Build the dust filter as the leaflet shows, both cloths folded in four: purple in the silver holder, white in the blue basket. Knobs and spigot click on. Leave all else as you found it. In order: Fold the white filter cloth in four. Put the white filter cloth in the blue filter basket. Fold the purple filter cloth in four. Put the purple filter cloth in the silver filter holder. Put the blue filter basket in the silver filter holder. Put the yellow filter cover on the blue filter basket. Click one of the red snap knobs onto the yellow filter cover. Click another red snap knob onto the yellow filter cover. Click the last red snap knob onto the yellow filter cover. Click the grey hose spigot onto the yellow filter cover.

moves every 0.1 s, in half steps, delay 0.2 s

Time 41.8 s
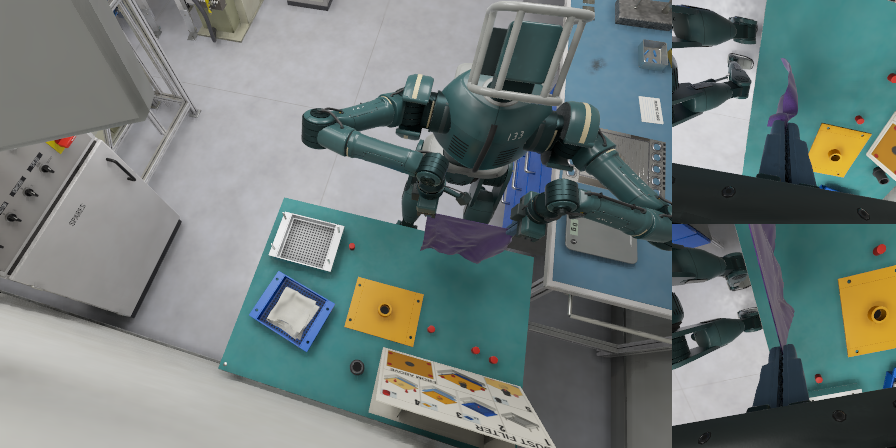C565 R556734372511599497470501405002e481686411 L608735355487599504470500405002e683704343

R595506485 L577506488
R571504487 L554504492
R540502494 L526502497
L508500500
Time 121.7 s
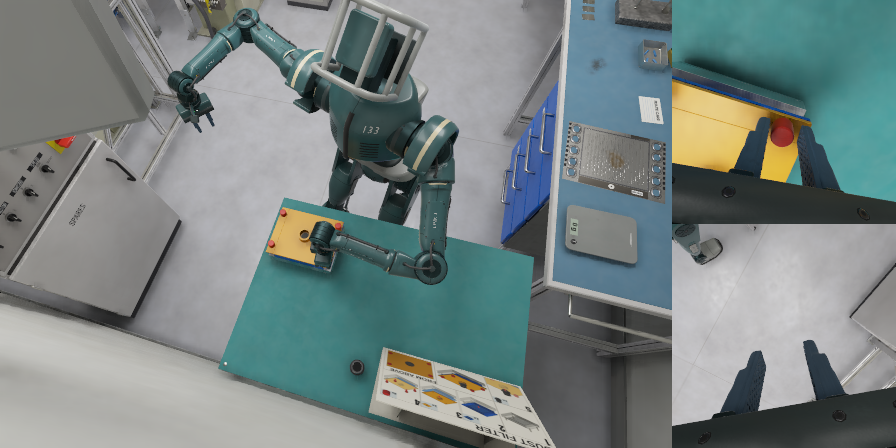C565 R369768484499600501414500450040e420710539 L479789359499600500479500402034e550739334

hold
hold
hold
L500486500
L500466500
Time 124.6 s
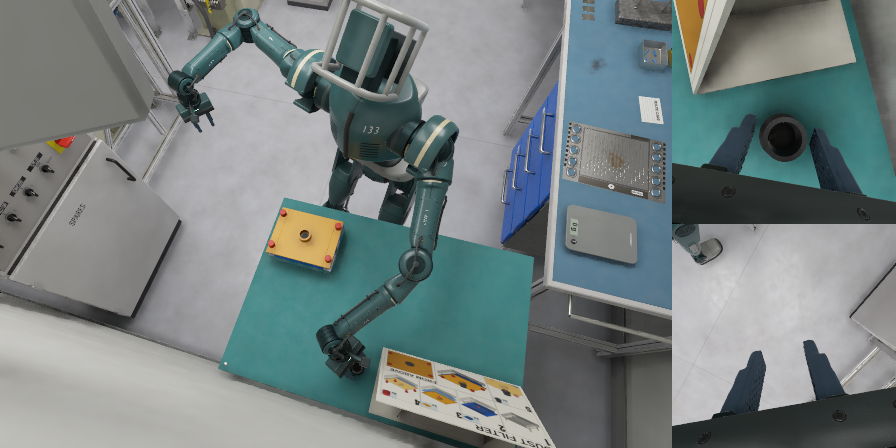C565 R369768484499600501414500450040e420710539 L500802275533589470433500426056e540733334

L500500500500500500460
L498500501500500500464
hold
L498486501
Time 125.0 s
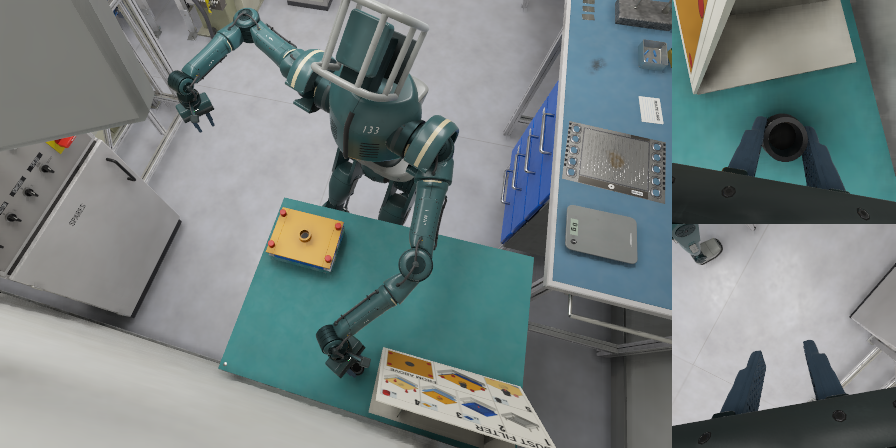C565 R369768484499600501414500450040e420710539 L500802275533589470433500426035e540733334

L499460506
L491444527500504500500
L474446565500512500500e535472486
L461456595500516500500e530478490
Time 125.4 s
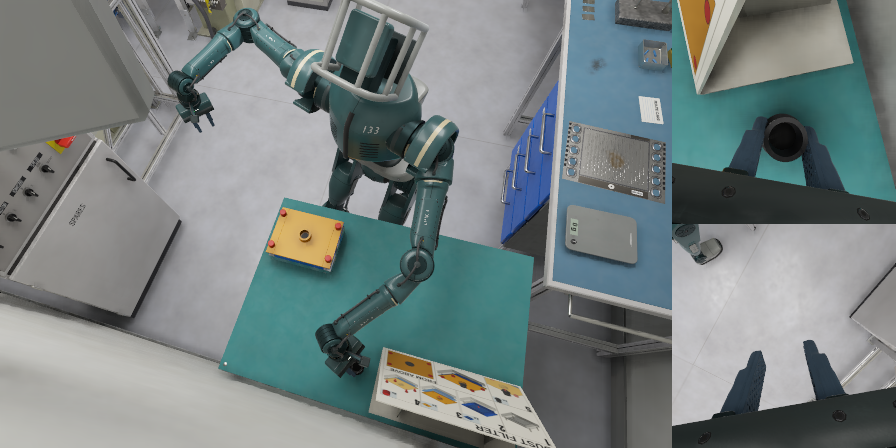C565 R369768484499600501414500450040e420710539 L500799275533589470432500426035e541732333

L457462608500518500500e518484494
L456466611502518499500
L455464610502518499500
L455462610502518499500
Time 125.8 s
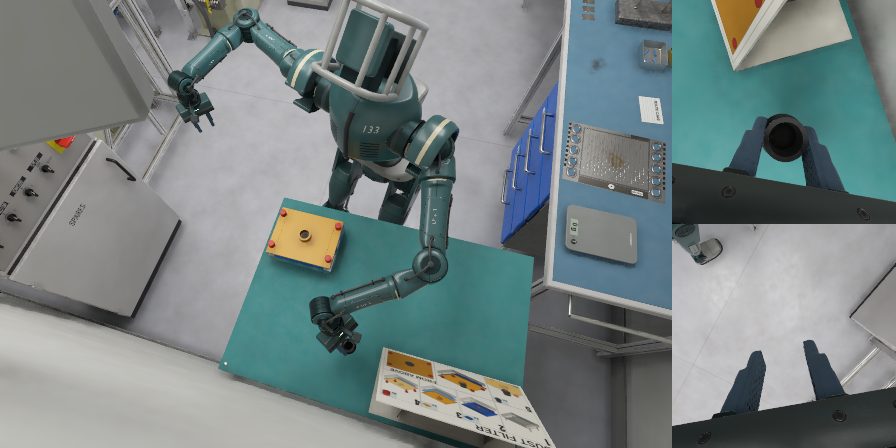C565 R369768484499600501414500450040e420709539 L493789292529589466425499434035e548727331

L456464611502518499500
L455466612500518500500e460476503
L455466612500518500500e450448503
L455464612502518499500e436426508
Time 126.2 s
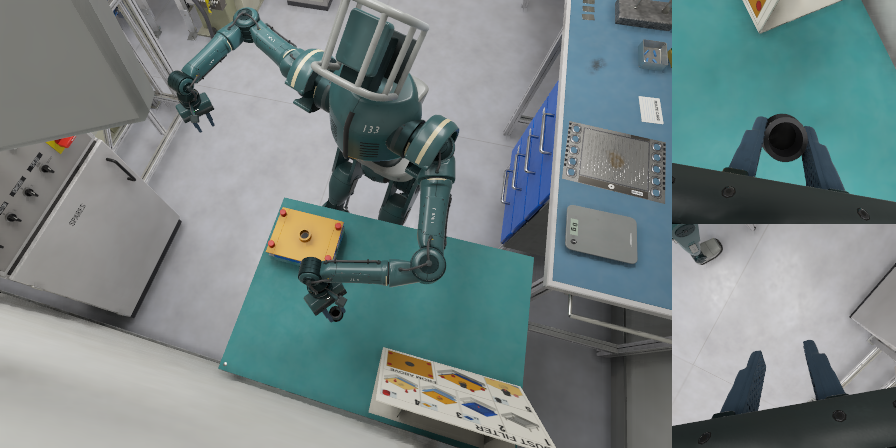C565 R369768484499600501414500450040e420709539 L484781315525589463417500444035e545726331

L456466614503518500500e431426515
L456466614503518500500e427428526
L458464613502520499500e425430534
L456464611500520500500e420442543
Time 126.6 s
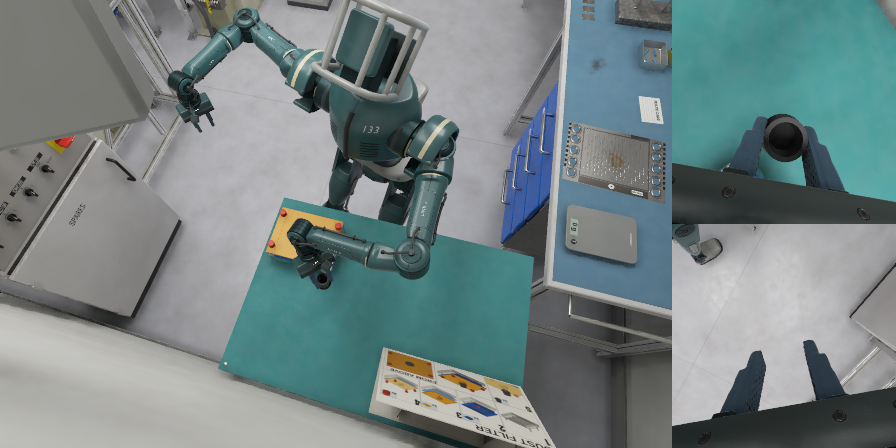C565 R369768484499600501414500450040e420709539 L475774338520589459410500456035e533713333

L456464611500518500500e425454547
L457470608500518500500e425452557
L459478601502518499500e432466556
L468502580502514499500e445490547
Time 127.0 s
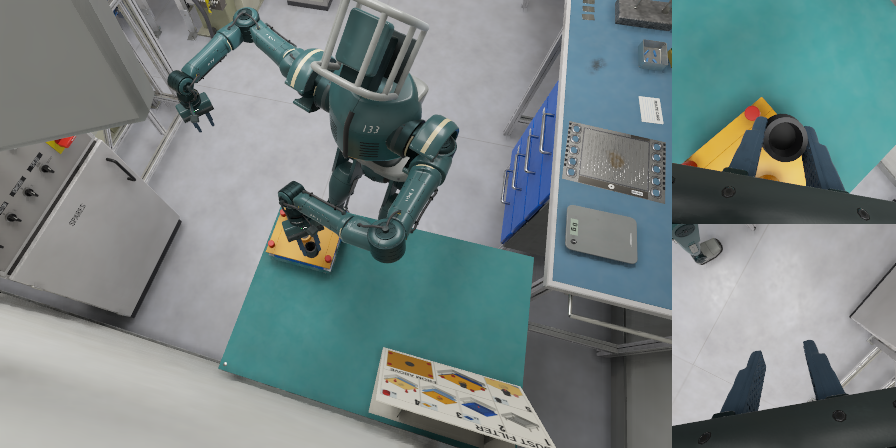C565 R369768484499600501414500450040e420709539 L467767362514589457405500469035e517701342

L482540549501508502500
L491562522
L496564505
L498546501
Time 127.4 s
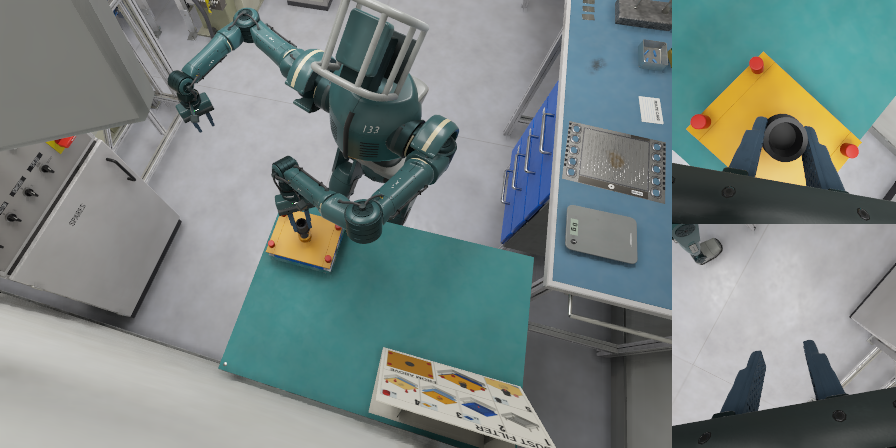C565 R369768485499600501414500450040e420710539 L460767379510589456402500478035e506698352

L500522500
hold
hold
L500502500
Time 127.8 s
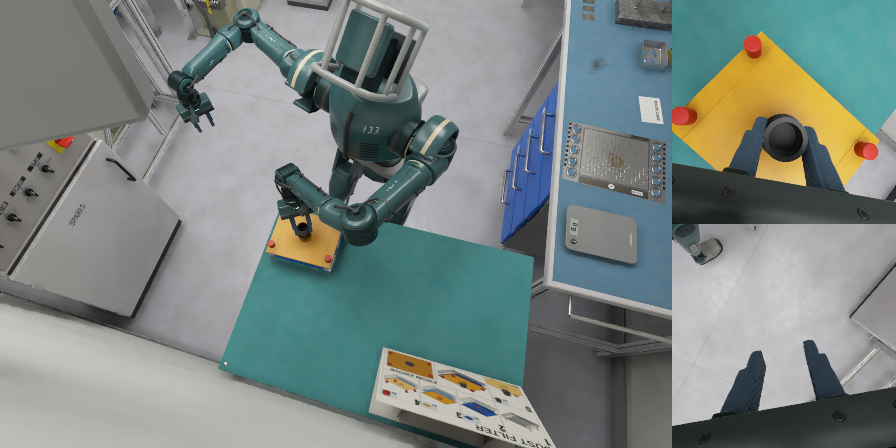C565 R369768484499600501414500450040e420710539 L460777379510589456402500478035e504704352

L500506500
L500510500
L500512500
L500512500
L500512500
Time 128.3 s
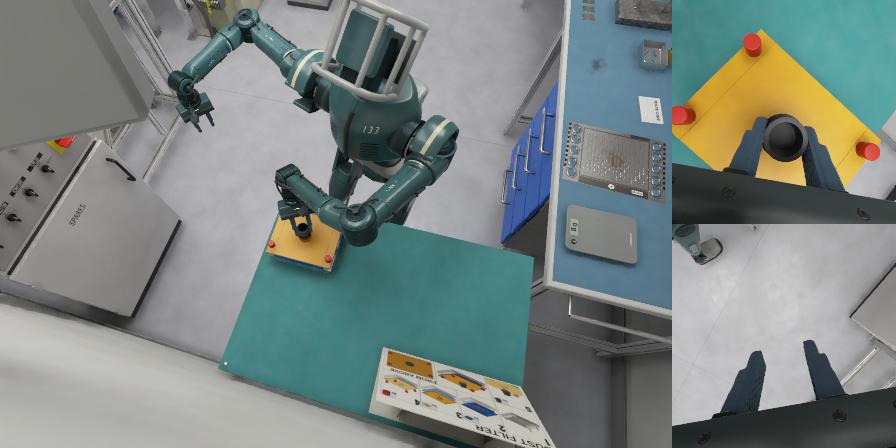C565 R369768484499600501414500450040e420710539 L460778379509589456402500478035e504705352

L500512500
L500512500
L500512500
L500512500
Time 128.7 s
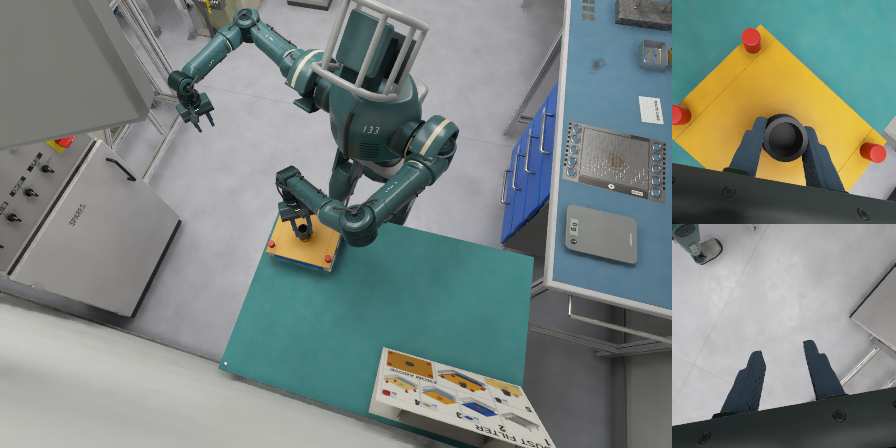C565 R369768484499600501414500450040e420710539 L460781379509589456402500478035e503706352

L500512497
L500514497
hold
hold
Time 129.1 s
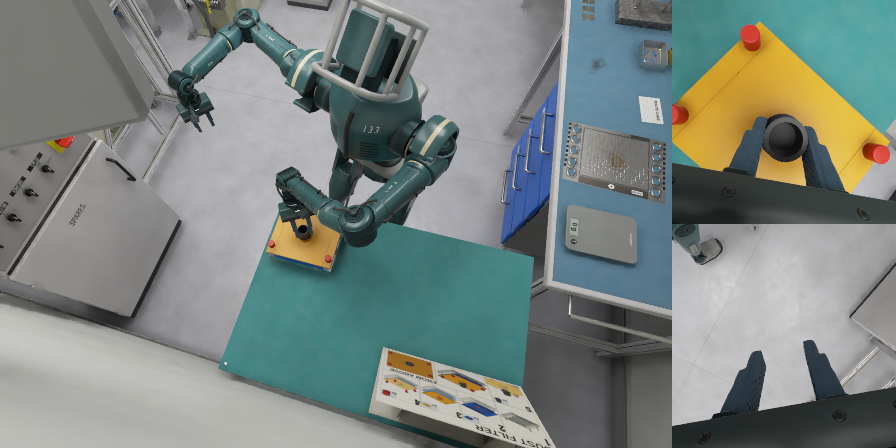C565 R370768485499600501414500450040e420709539 L460782379510589456402500478035e503707353

hold
L502510499
L500506500
L500502500
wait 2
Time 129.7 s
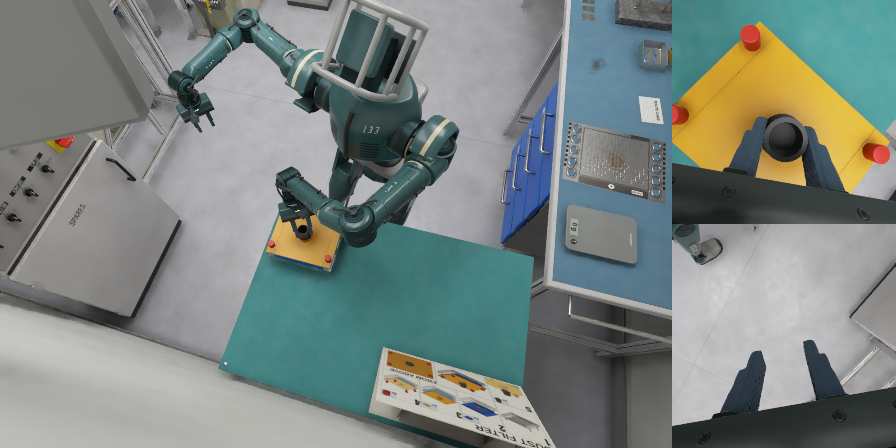C565 R369768484499600501414500450040e420710539 L460782379510589456402500478035e503707353

L500500500
hold
hold
L500500500500500500525
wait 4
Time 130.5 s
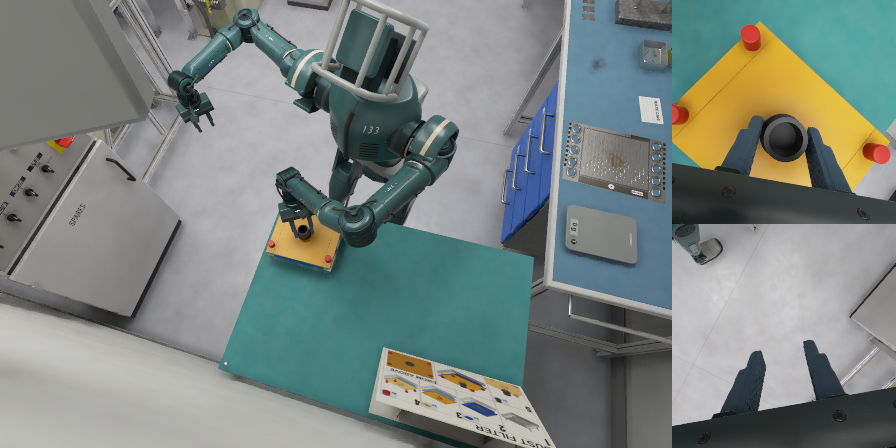C565 R369768484499600501414500450040e420710539 L460782379510589456402500478047e503707353

hold
L500496500
L500474500
L504448499
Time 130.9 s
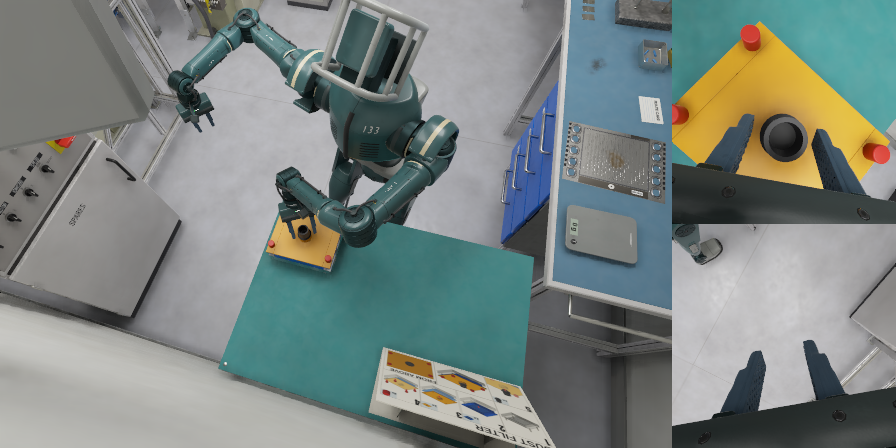C565 R369768484499600501414500450040e420710539 L460782380510589456402500478060e503707353

L516424495503496500500
L533420487507492502500e543452470
L561440474514484505500e569460452
L585466463519478505500
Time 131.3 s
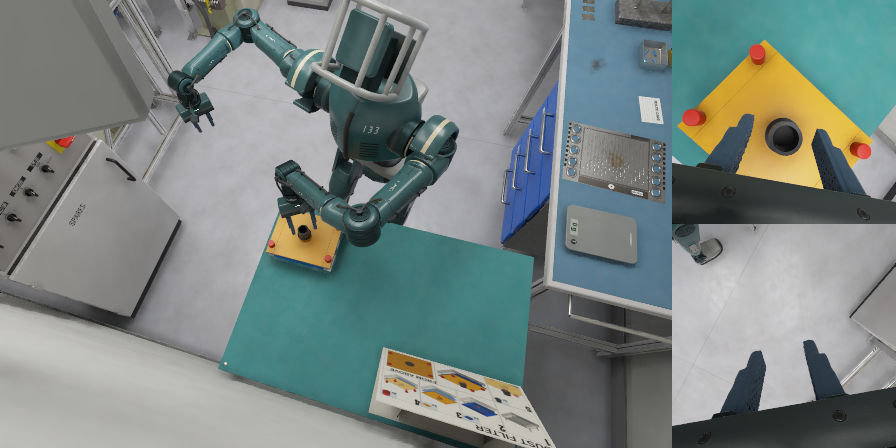C565 R369768484499600501414500450040e420710539 L462770379510590458403500477060e505702351

L599482458522474506500
L599486458520474507500
L595488460519474508500
L588490463519476508500
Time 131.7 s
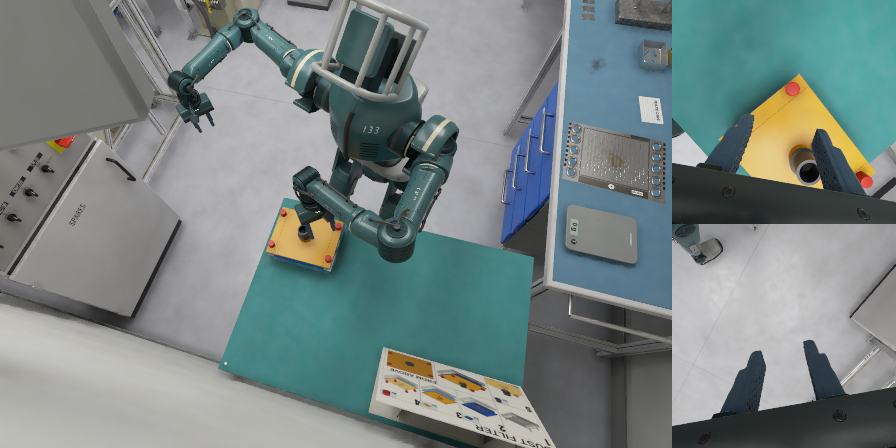C565 R369768484499600501414500450040e420709539 L479763371511595472408499462060e524697339

L571492471515480506500
L550494480511486504500
L526496491
hold
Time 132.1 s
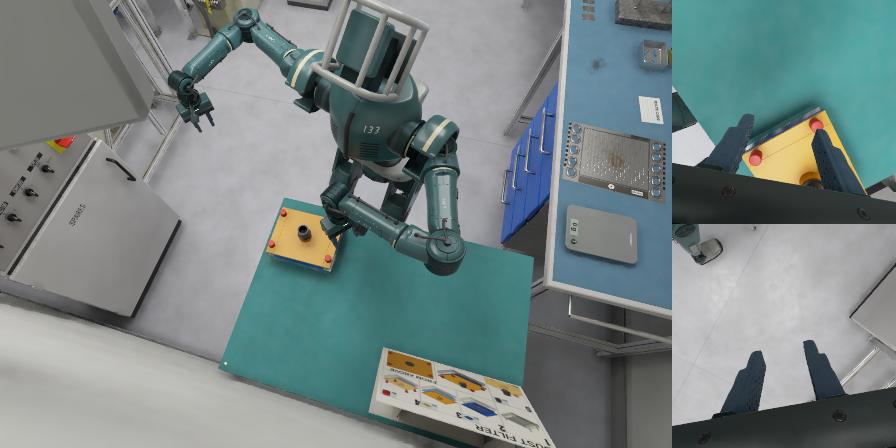C565 R370768484499600501414500450040e420709539 L496760364509598485415499448060e550699331

hold
hold
hold
hold
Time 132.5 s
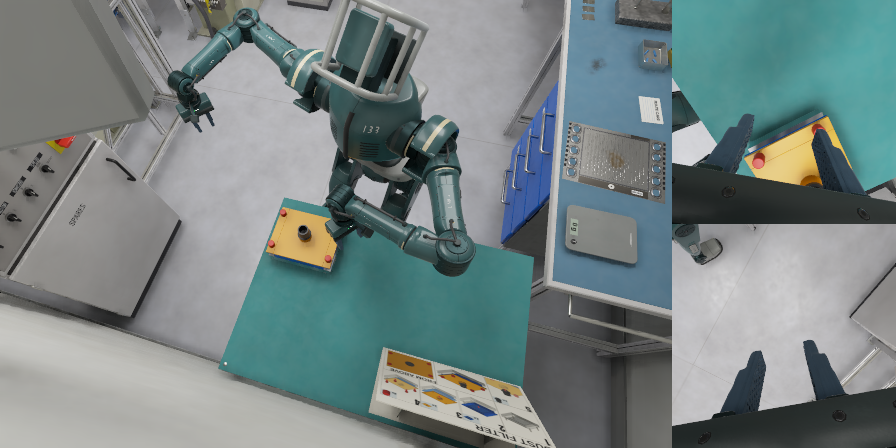C565 R369768484499600501414500450040e420709539 L498760363508599486415500447060e556699330

hold
hold
hold
hold
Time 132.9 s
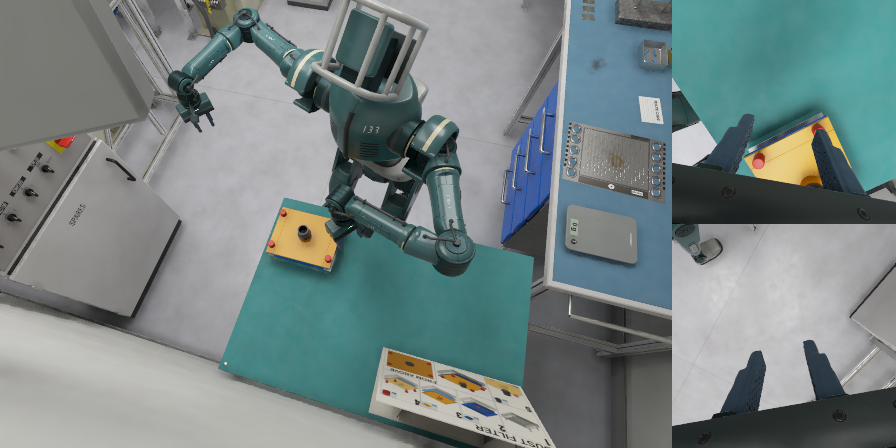C565 R369768484499600501414500450040e420709539 L498760363509599486415500447060e555699330

hold
hold
hold
hold
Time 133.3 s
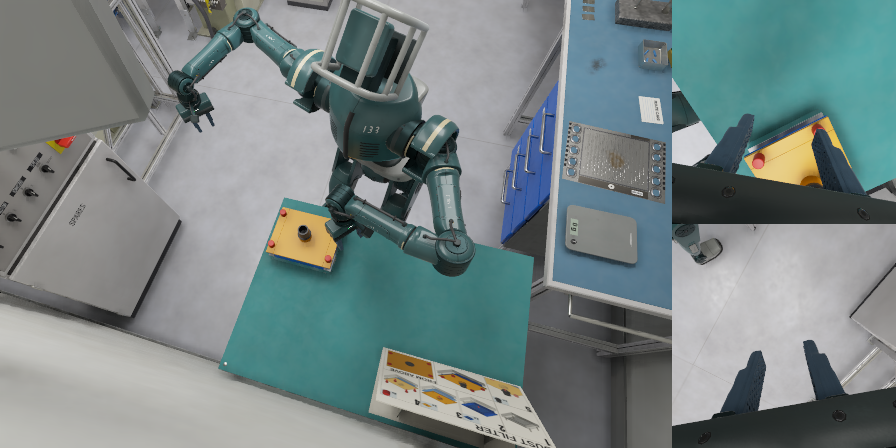C565 R369768484499600501414500450040e420709539 L498760363509599486415500447060e555699330

done
